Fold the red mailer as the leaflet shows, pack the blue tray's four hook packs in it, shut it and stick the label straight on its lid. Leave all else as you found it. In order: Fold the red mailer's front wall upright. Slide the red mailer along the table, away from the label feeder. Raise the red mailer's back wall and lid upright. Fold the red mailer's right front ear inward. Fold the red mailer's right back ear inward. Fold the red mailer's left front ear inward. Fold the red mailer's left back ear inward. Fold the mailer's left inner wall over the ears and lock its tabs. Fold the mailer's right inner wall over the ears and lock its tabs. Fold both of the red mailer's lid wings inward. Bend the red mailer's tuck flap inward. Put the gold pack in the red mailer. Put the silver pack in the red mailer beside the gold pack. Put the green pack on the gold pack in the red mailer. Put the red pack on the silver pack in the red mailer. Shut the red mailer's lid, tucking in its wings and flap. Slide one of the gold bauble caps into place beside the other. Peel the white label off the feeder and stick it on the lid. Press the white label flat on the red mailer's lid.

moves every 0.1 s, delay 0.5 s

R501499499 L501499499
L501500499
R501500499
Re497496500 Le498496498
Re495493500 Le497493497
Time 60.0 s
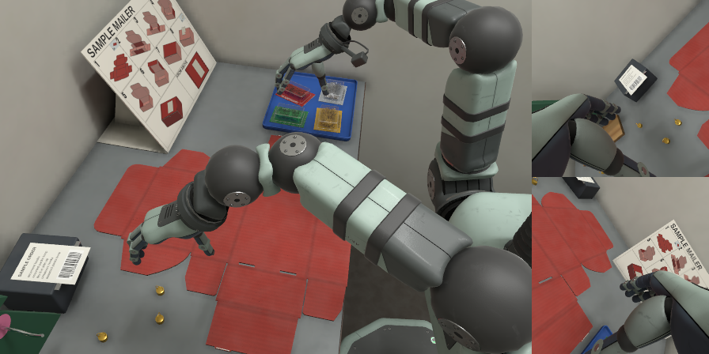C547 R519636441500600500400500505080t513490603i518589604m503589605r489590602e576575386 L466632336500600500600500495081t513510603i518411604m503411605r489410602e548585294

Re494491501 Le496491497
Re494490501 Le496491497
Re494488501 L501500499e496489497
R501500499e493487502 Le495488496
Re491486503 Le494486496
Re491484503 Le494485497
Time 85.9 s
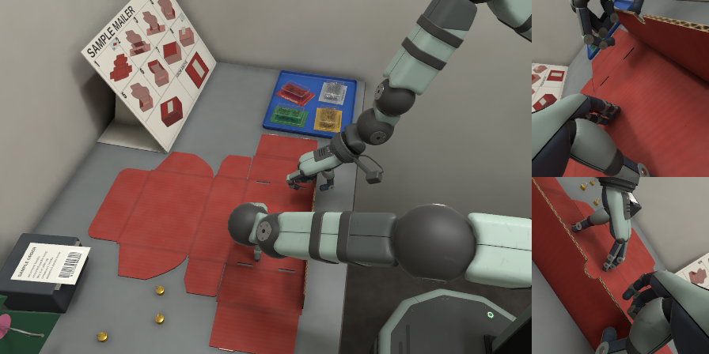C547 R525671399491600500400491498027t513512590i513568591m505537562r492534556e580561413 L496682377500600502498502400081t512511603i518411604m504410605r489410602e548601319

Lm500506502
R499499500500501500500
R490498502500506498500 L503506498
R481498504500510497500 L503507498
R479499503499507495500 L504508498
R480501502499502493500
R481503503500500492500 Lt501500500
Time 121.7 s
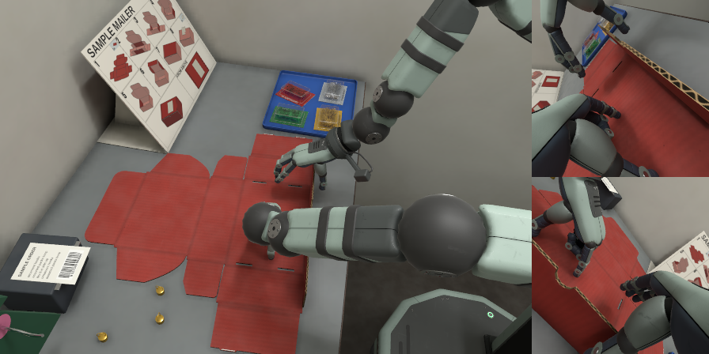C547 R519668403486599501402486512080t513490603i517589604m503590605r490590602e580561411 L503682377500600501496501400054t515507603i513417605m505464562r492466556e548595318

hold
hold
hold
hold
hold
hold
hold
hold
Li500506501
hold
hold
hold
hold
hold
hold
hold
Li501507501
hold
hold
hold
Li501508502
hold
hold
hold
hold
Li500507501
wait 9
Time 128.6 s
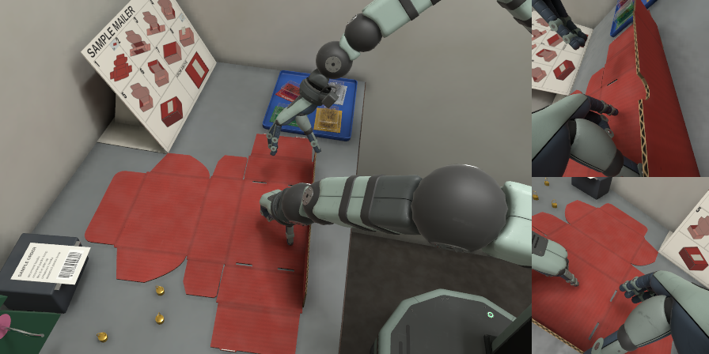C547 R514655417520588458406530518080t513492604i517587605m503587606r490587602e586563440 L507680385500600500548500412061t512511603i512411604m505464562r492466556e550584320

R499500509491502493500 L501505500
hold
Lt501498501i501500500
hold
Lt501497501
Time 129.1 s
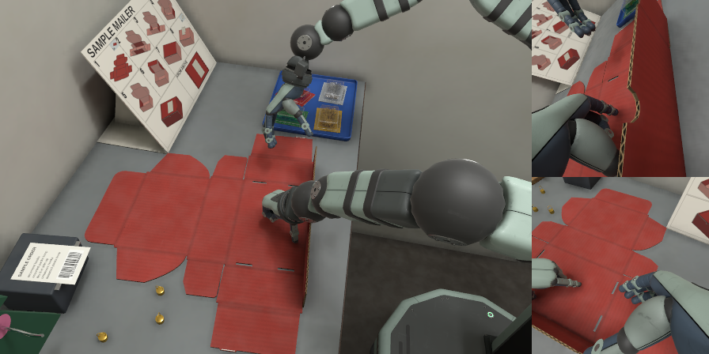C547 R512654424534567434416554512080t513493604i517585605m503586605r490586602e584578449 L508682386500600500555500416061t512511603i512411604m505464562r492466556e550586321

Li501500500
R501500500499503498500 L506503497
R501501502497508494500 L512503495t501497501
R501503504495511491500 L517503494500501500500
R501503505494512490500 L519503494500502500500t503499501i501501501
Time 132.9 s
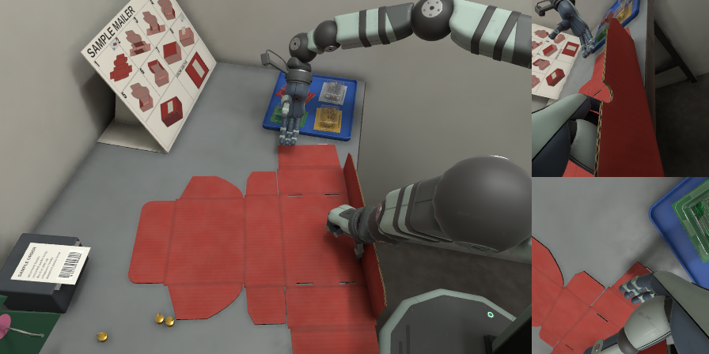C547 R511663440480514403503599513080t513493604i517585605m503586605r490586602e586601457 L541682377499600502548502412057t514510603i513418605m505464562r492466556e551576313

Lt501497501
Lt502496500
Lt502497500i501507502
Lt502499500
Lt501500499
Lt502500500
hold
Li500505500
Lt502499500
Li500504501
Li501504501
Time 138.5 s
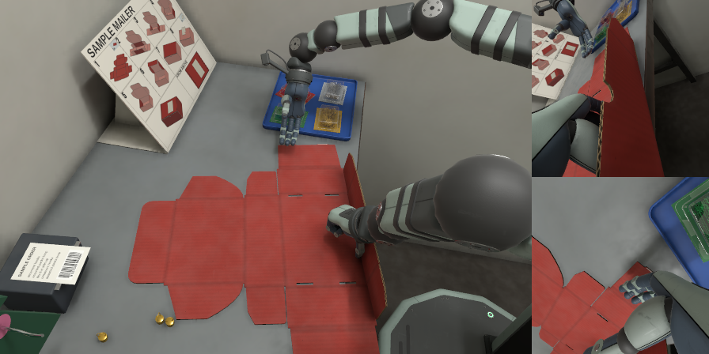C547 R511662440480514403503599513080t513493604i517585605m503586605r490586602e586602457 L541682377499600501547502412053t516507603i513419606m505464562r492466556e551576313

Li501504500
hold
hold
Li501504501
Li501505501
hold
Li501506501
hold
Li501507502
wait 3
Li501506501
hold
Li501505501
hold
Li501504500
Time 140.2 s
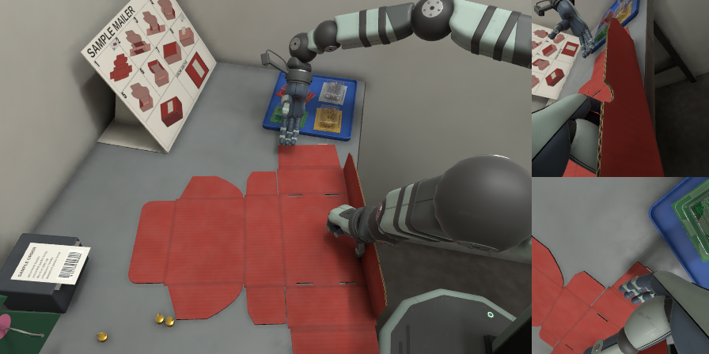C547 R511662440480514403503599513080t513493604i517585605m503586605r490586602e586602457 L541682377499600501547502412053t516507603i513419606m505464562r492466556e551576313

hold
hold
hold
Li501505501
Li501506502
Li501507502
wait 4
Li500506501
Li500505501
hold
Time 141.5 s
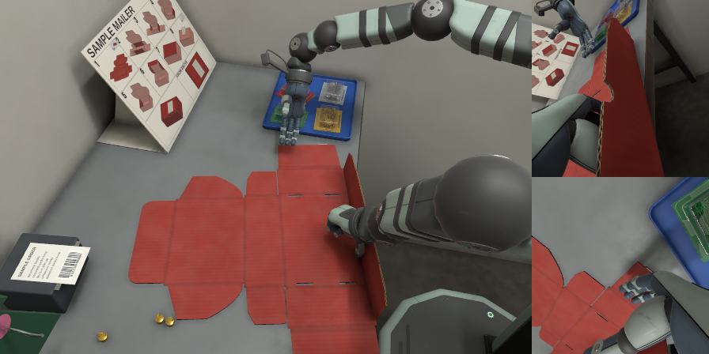C547 R511662440480514403503599513080t513493604i517585605m503586605r490586602e586602457 L541682377499600501547502412053t516507603i513419606m505464562r492466556e551576313

L502502497
L500498497
L499494497i501504500
L498492498t498501501
L499493499t496503501i500492499
L500496499i499489498
Lt497502500i499490498
hold
Li500497499
hold
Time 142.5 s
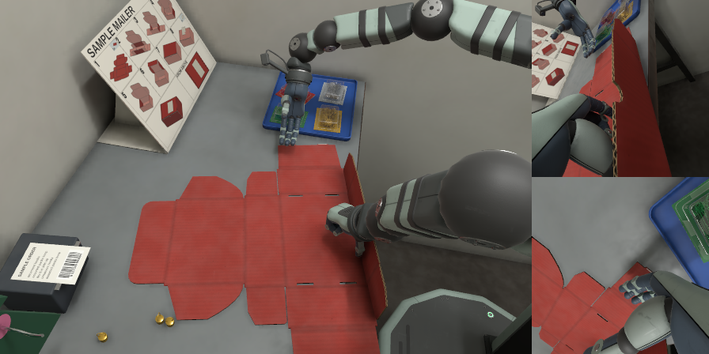C547 R511662440480514403503599513080t513493604i517585605m503586605r490586602e586601457 L540679376500600500547500412053t515508604i514421606m505464562r492466556e552573312

hold
L501500498
hold
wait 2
Lt500501499i500498499m500500501
Lt500507497i501492496m500495512r500500506
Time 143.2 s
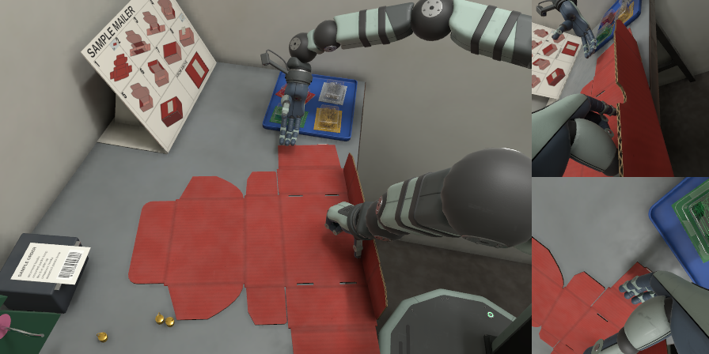C547 R511663441480514403503599513080t513493604i517585605m503586605r490586602e586601457 L540679376500600500547500412060t512510603i513411604m505464562r492466556e552573312

Lt500514492i503486492m498474531r499492525
Lt499518488i504480487m498449532r497456541
Lt498515489i504484489m498437518r497431529
Lt501508493i503490491m500446500r499431507
Lt501504496m501469493
hold
Li500499499r500494497
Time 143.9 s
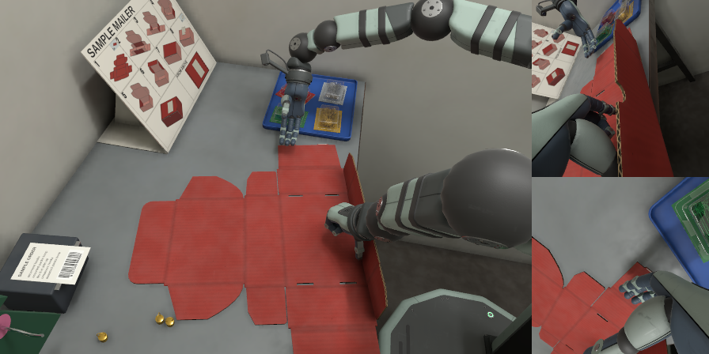C547 R511663441480514403503599513080t513493604i517585605m503586605r490586602e586601457 L540679376500600500547500412078t513519599i514404601m504453584r491465571e552573312

L497500499498497503500
L491502500495492507500
L487502502493490510500
L486502502493489511500
L487502501493489512500
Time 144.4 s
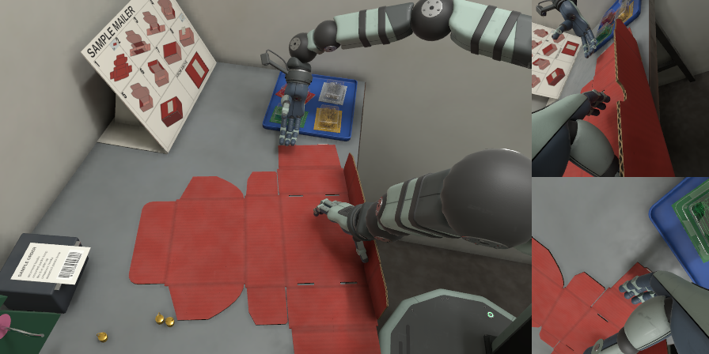C547 R511663441480514403503599513080t513493604i517585605m503586605r490586602e586601457 L540679376500600500547500412081t512531590i518390590m503390591r489391588e552573312

L487502500493489512500
L490504500495492508500
L496508500497497504500
L500512500
L501512500
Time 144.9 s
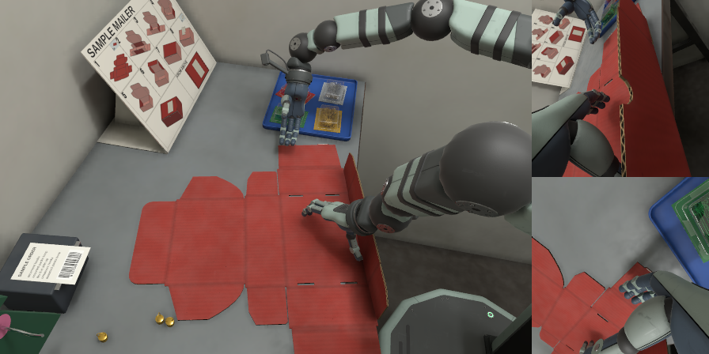C547 R511663441480514403503599513080t513493604i517585605m503586605r490586602e586601457 L533680376486598489561500420081t513531589i518390590m504389591r489389588e555572326

L501509500
hold
hold
hold
L503503498501502500500t502500500
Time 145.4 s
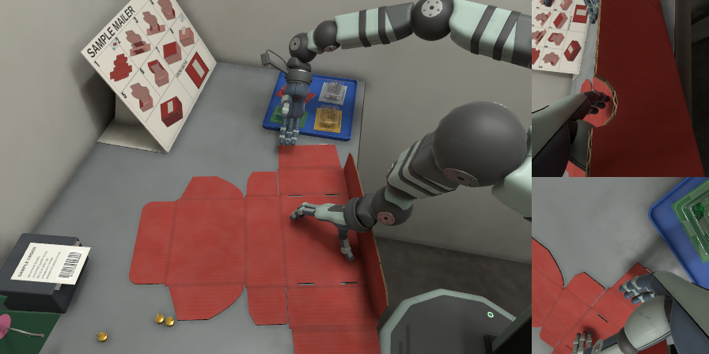C547 R511663441480514403503599513080t513493604i517585605m503586605r490586602e586601457 L530685377478596481567501426081t513531589i518390590m504389591r489389588e556577334

L505503497501504500500
L507502497500506499500i502501501
R501499498 L509502496500506500500
L510503497500506500500i502502501
L510502498500506500500t503499501
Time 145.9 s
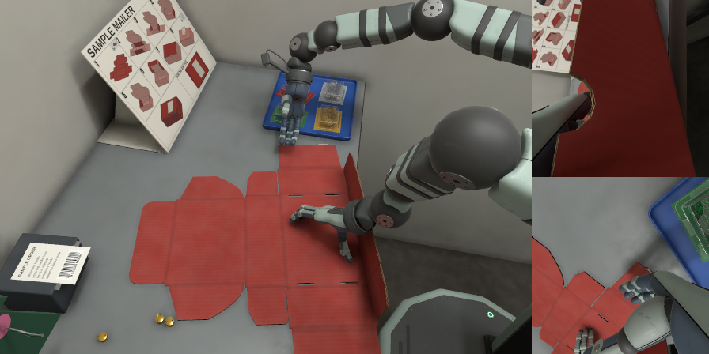C547 R511663440480514403503599513080t513493604i517585605m503586605r490586602e586602457 L530686377477596481567501426081t512532589i517389589m504389591r489389588e556578334

L509502498500506500500
L509502498501506500500i502502502
L509502498501506500500e496503493
L509502497500506500500i502502502
L509502497500506499500t504500501
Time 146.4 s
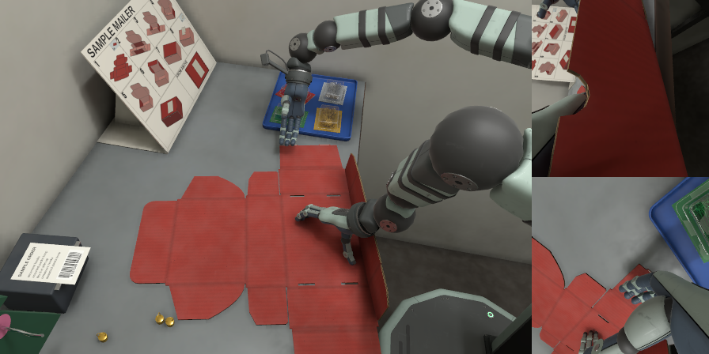C547 R511663440480514403503599513080t513493604i517585605m503586605r490586602e586602457 L533686377476596483560501420081t511531589i517389589m503389591r489389588e556576332

L509502498501505499500i502503502
L506502498501503500500
Lt504500500
L503503498
Lt504500500
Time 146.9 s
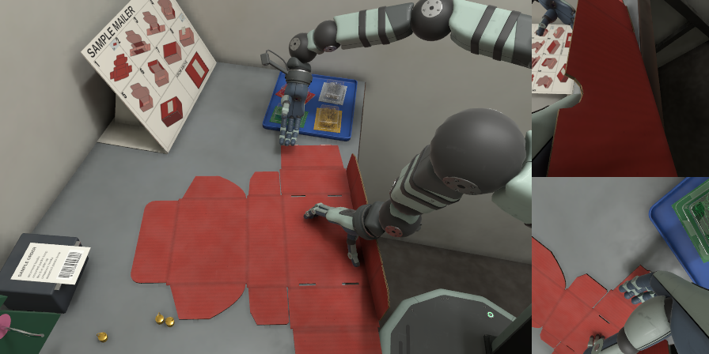C547 R511663440480514403503599513080t513493604i517585605m503586605r490586602e586601457 L536686376474595486551501414081t512531589i517389589m503389591r489389588e555576330

L502501498
L500492498t505500500
L498482499
L496475499500500500500t501500500i500499500
L496475499500499500500t497500500i499498499
L499477500502493498500
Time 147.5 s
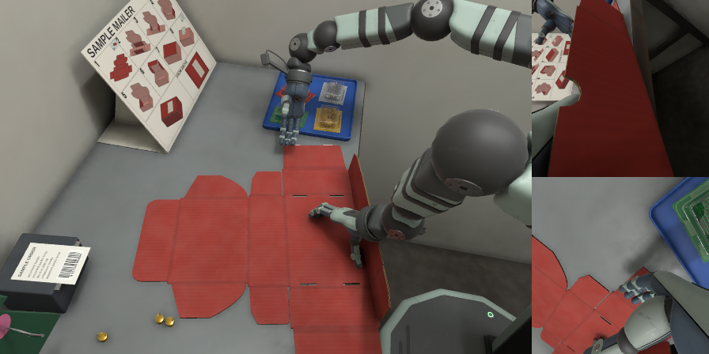C547 R511663440480514403503599513080t513493604i517585605m503586605r490586602e586602457 L537685376474596487548501412081t512531589i518390590m503389591r489389588e555575330

L503479501504486496500t497500500i499499499
L505480502504483495500
L506480502504482495500
L506481501504482495500
L506481501504482495500
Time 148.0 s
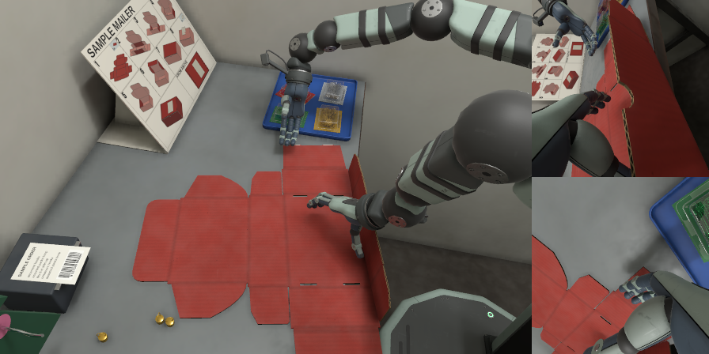C547 R511663440480514403503599513080t513493604i517585605m503586605r490586602e586601457 L536674376476596487551502414081t514531589i519390590m503389591r489389588e558566327

L506481500504482495500
L505481500504483496500
L504488499502489498500
L502496499
hold
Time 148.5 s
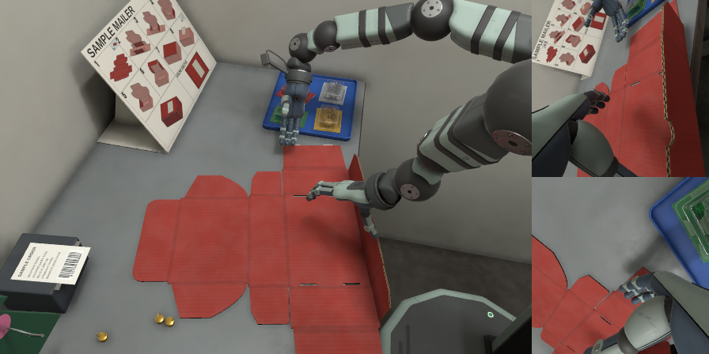C547 R511663440480514403503599513080t513493604i517585605m503586605r490586602e586601457 L539664378489599489577501436081t513531589i518390590m504389591r489389588e564558329

hold
hold
Lt500498502i500503503m500501501
Lt500493507i500508507m500506505r500503503
Lt502487510i500515511m500510508r500507506
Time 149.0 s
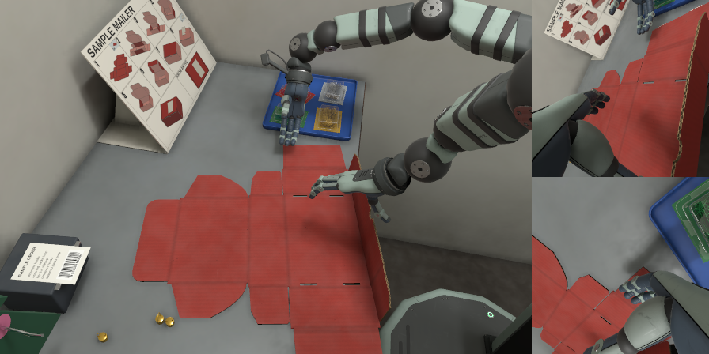C547 R511663440480514403503599513080t513493604i517585605m503586605r490586602e586602457 L540659378495599491586500449081t513531589i518390590m504389591r489389588e567555330

Lt501483512i500520513m500517512r500516511
Lt501486508i500513508m500513509r500517511
Lt501491505i500508504m500510506r500513508
Lt499495502m500507503r500508504
hold
L502499499501499500500t498497501i500501501m500504501r500504501
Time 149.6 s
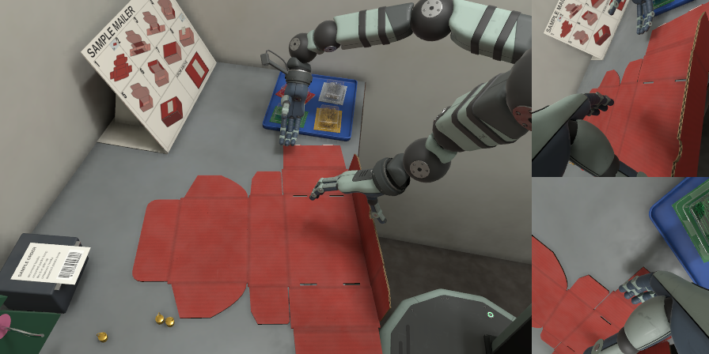C547 R511663440480514403503599513080t513493604i517585605m503586605r490586602e586601457 L540659378495599491586500449081t514520598i518402600m504398599r489395594e567555330

L505500499502494500500m500501500r500505501
L509500499502489499500t500490502i500505501m500503500r500507500
L511500500502486499500t500499500i500501500m500501500r500501500
L512499500503485500500t500497500i500504500m500504500r500502500
L511499499503485500500t500497500i500504500m500505500r500504500
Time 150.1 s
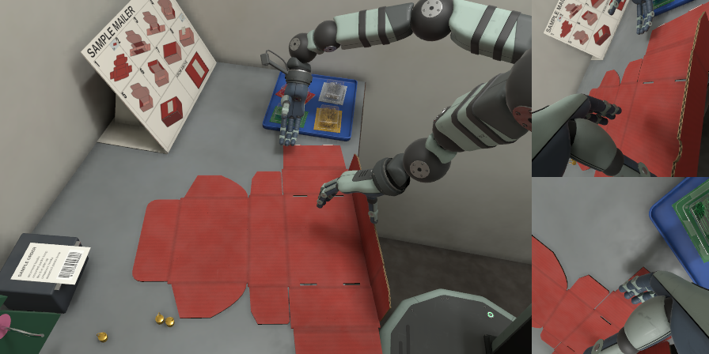C547 R511663440480514403503599513080t513493604i517585605m503586605r490586602e586601457 L540659378495599491586500450081t513510603i518413605m504411605r489410602e567555330

L510499499503485499500t500494500i500506500m500506500r500507500
L510500499503485499500t500494500i500505500m500508500r500509500e502505511
L511500499503485500500t500494500i500505500m500509500r500505500e499508509
L510500499502486500500t500495500i500504500m500511500r500505500
L510501499502487499500t500494500i500506500m500505500r500506500e498509507
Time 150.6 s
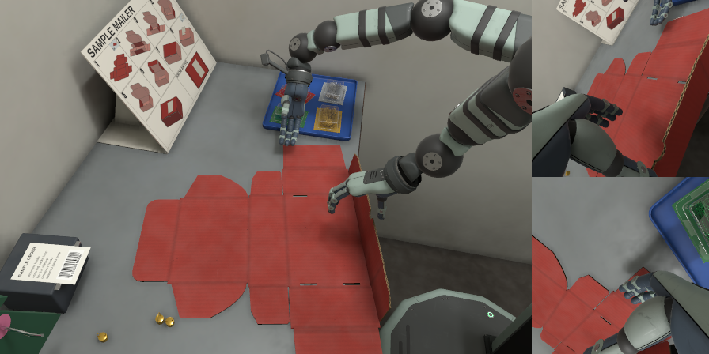C547 R511663441480514403503599513080t513493604i517585605m503586605r490586602e586601457 L545659378498600495596501473076t513505604i518418605m504415605r489416602e571555338

L506505499502491500500t500495500i500508500m500505500r500505500
L502512498501497502500t500494500i500505500m500505500r500506500
L501516499500500503500t500492500i500505500r500505500e493518509
L502516500500500502500t500490500i500506500m500506500r500506500e489523507
L501516500500500502500t500490500i500509500m500505500r500505500
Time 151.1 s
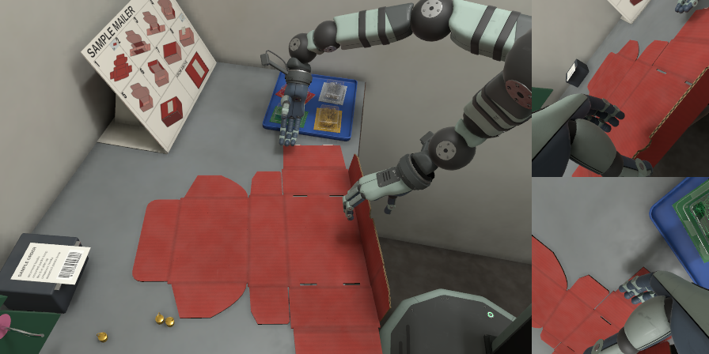C547 R511663440480514403503599513080t513493604i517585605m503586605r490586602e586602457 L551660379500600499600500499057t513496605i518426605m504428605r489426602e572558343

L501515499500500503500t500497500i500505500m500505500r500505500
L502509499t500497500i500505500m500505500r500505500
Lt500497500i500503500m500505500r500505500
Lt500491498i500506499m500502499r500504500
Lt501480495i500512497m500505498
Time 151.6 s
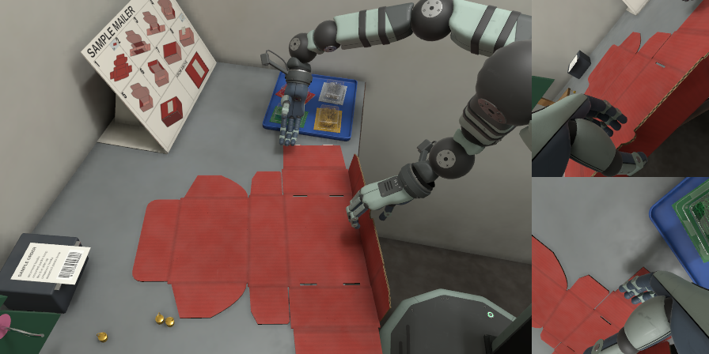C547 R511663440480514403503599513080t513493604i517585605m503586605r490586602e586601457 L551668379496600500600504503037t513485605i518436606m504434605r489434602e569567347

Lt500499500i500502500m500503500r500502500
Lt500501502i500502501m500503501r500505500
Lt499509502i500500501m500503501r500505500
Li500504500m500504500r500505500
Li500505500m500505500r500505500
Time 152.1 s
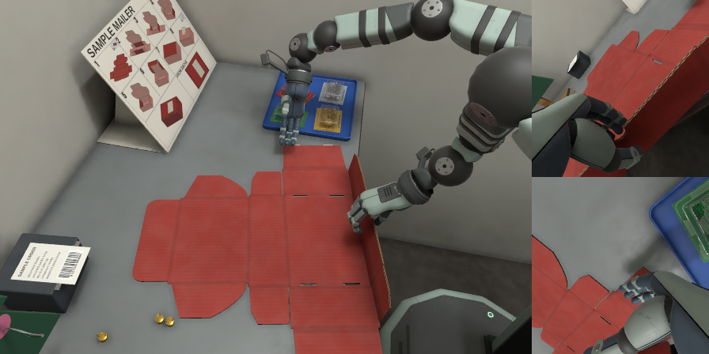C547 R511663440480514403503599513080t513493604i517585605m503586605r490586602e586601457 L551670379495600500600505503020t513475603i518445605m504440604r489440602e569569349

Lt500501500m500505500r500505500
Li500504500m499505500r500505500
Li500505500m499505500r500505500
Li500505500m500505500r500505500
Li500505500m500505500r500505500
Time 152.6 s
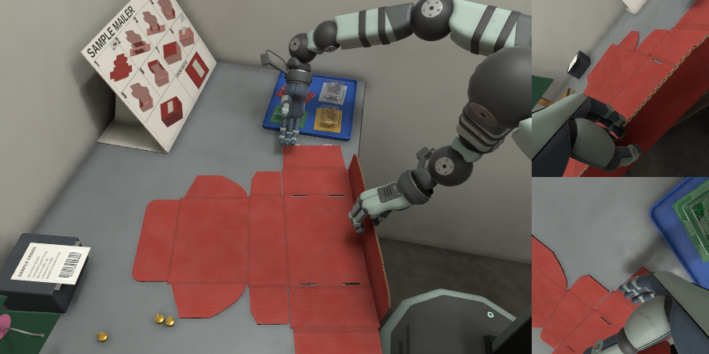C547 R511663440480514403503599513080t513493604i517585605m503586605r490586602e586601457 L551670379495600500600505503019t512479604i518449605m504446605r489447602e569569349

Li500504500m500505500r500505500
Lt500497500m500501500
Lt501487497i499507497m500503498
Lt502475492i499513494m501506497
Lt504467485i498518490m501509495r500505500
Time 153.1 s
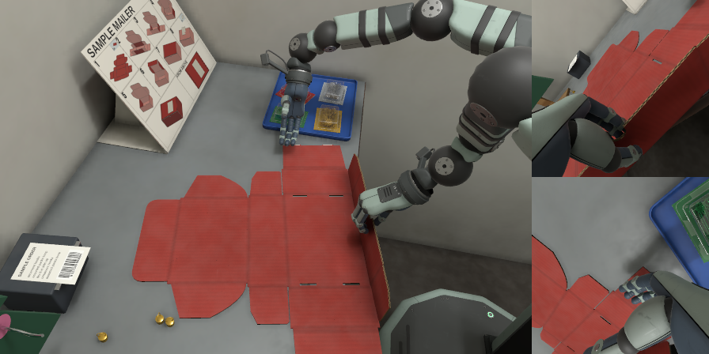C547 R511663440480514403503599513080t513493604i517585605m503586605r490586602e586601457 L551670379495600500600505503012t512479604i518455606m503453605r489454602e569569349

Li497517490
Lt503472485i495518490m500507496r501507497
Li496519489m500508496r502508496
hold
hold
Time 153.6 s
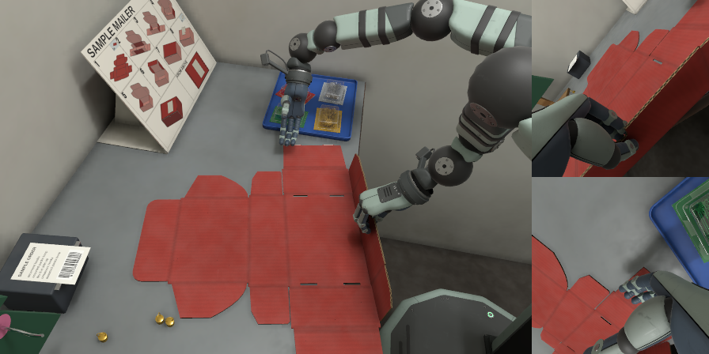C547 R511663440480514403503599513080t513493604i517585605m503586605r490586602e586601457 L551670379495600500600505503000t513470603i521460604m504459603r489458603e569569349

hold
L500499498500503500500
L500499496500505500500
L501499495500506500500
L502498496500507500500
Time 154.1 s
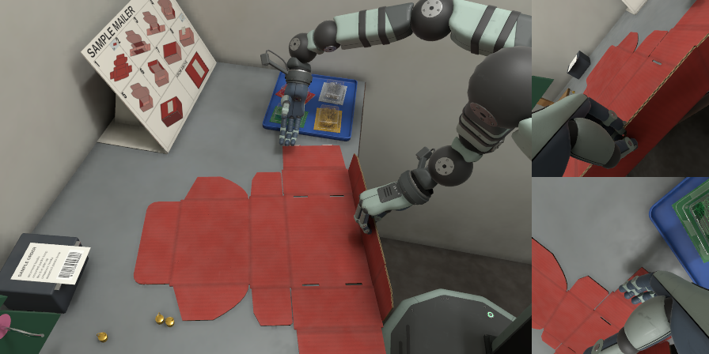C547 R511663440480514403503599513080t513493604i517585605m503586605r490586602e586601457 L551670379495600500600505502000t513470603i518460604m503460604r489460603e569569349

L501498497500507500500
L501499496500506500500
L501499496500506500500i497520489m501506497r501504498
L502498497500507500500
L502498497500506500500
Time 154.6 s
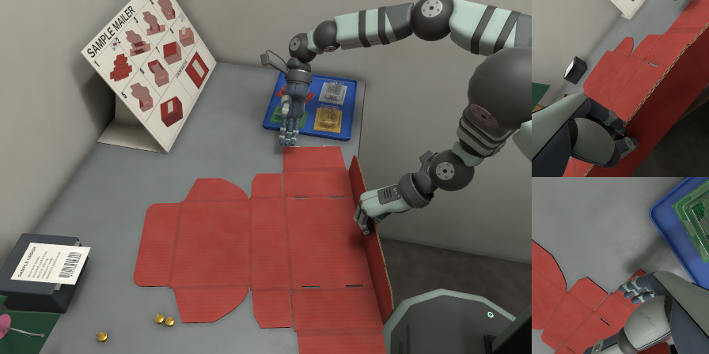C547 R511663440480514403503599513080t513493604i517585605m503586605r490586602e586601457 L551670378495600501600505493000t513470603i518460605m503460603r489461602e568568347

L502499497500506500500i497522488
hold
hold
Lt501472486i497522487r501501499
hold
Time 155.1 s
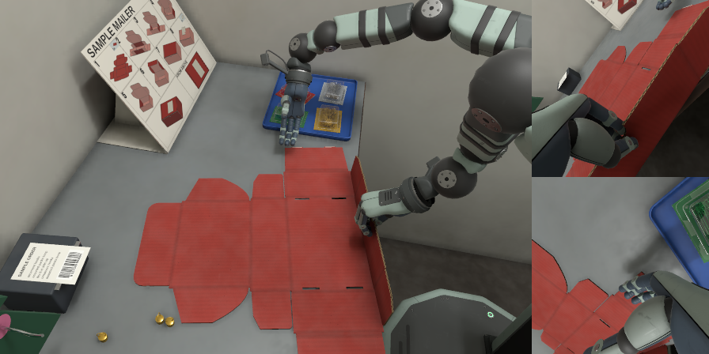C547 R511663440480514403503599513080t513493604i517585605m503586605r490586602e586601457 L551669376495600501598505481000t514469603i518459605m502461603r490463602e567566344

R500499498 L501498499e496502495
R493499492500501500500 L501492499500501498500
R486500485500502500500 L500485499500501496500r499500500
R483500481500502500500 L500481499500500496500
R482500482500503500500 L501481499500500496500
R481499484 L501481500500500496500
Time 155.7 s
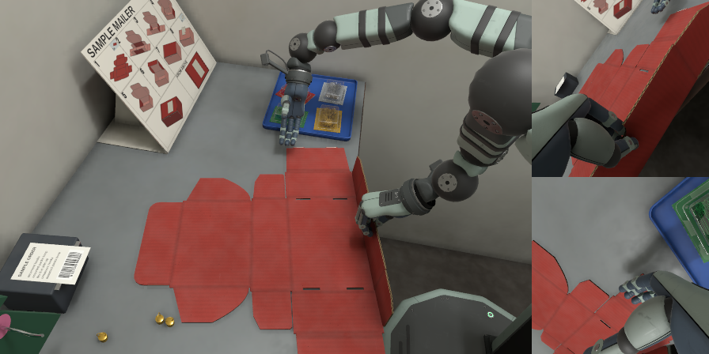C547 R510663440480514403503599513080t513493604i517585605m503586605r490586602e586602457 L551669376495600501597505478000t514470603i518459605m502461603r490463601e566566342

R483499484500502501500 L501481500500500496500
R492500488 L500481499500500496500
L501482498500500496500i497523487m502506496r501501500
R503498499 L501481500501500496500
L501481500501501496500
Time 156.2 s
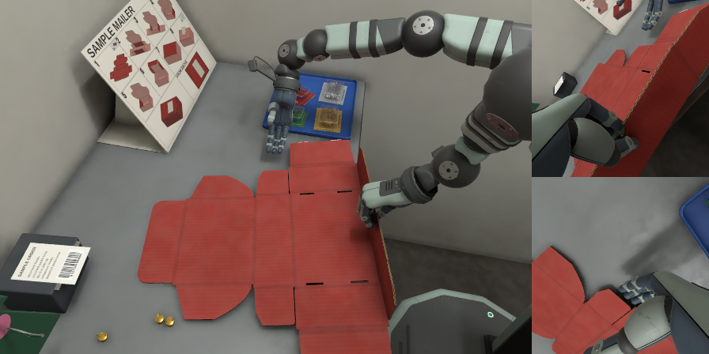C547 R500663433476513404504599513080t513493604i517585605m503586605r490586602e579609445 L552660376502600501598498478000t514469603i518459605m502461603r489463601e565559333

L500482499500501496500
L499483498500500496500
L499482499500500496500
L500483500500500496500t500472486
L501489500
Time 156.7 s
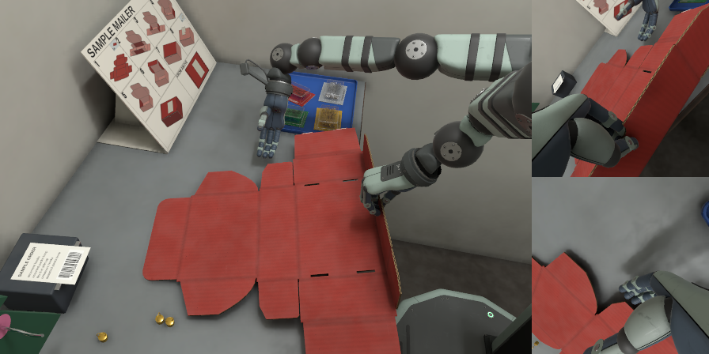C547 R497663431475513404503599513080t513493604i517585605m503586605r490586602e577614440 L552650376510600502597491478000t514469603i518459605m502461603r490463602e567553324

hold
hold
hold
hold
R506504497t500503500i500497500m500499499r500498500
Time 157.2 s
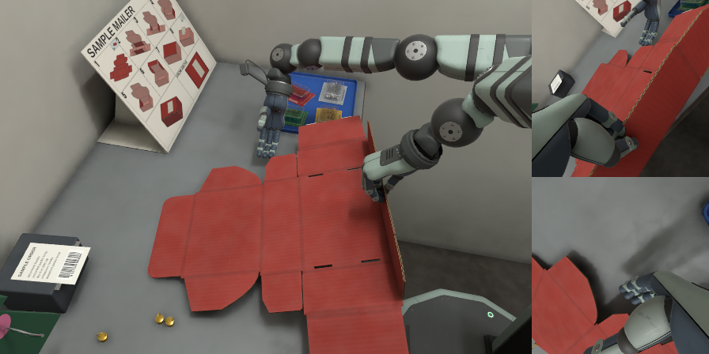C547 R497663430475513404503599513080t513493604i517585605m503586605r490586602e577614440 L551642376516599502596485478000t514470603i518459605m502461603r490463602e568549318

R510510496499500500500t500506500i500494500m500496500r500495500
R512510496498500500500t500506500m500495500r500495500
R512509496498501501500t500506500i500495500m500493500r500494500
R512509496498500501500t500507500i500495500m500495500r500495500
R511509495498500501500t500507500i500494500m500495500r500495500
R506506489i500495500m500495500r500495500 L500499499
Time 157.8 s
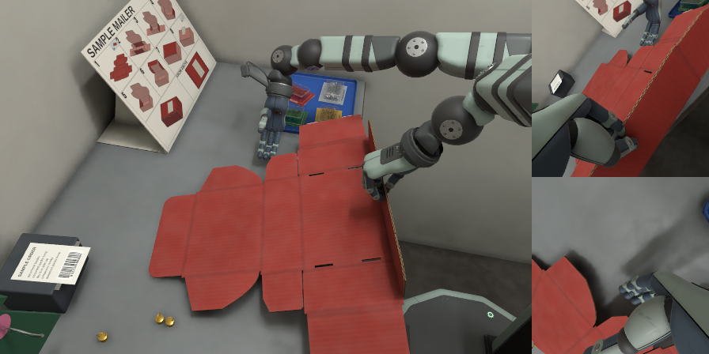C547 R499666430475513404503599512075t513496604i517582605m503584605r490584602e578612443 L551642376516599502596485478000t513470603i518459605m502461603r490463602e568549318

R502502484t500503500i500496500m500495500r500495500 Lt500472485i497523486m502507495r499500500
R500500480i500499500m500499500r500496500
R500500480t500507500i500496500m500499500r500497500
R500500480t500502500i500498500m500499500 Lm501506496
R500500481m500499500r500498500
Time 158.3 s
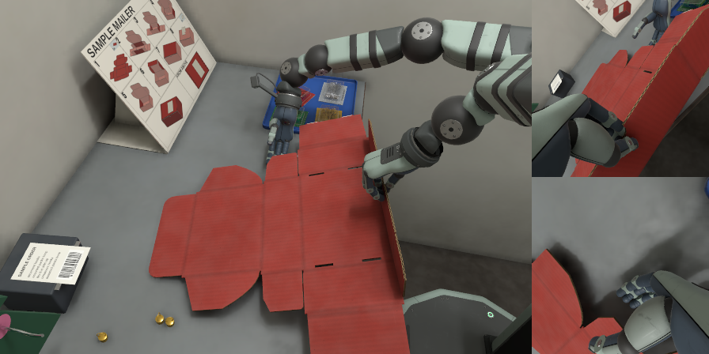C547 R503671427474509404502600508057t513505604i517574605m503576605r490576602e582610450 L551642377516599501596485478000t513470603i518459605m502461603r490463602e568549318

R499500481t500505500i500497500m500497500 Lm500505497r501500500
R499500483t500499500i501499500m500497500 Lm499503498
R500500489m500497500
R501499496 Lt500472485m502506496
Ri500501500
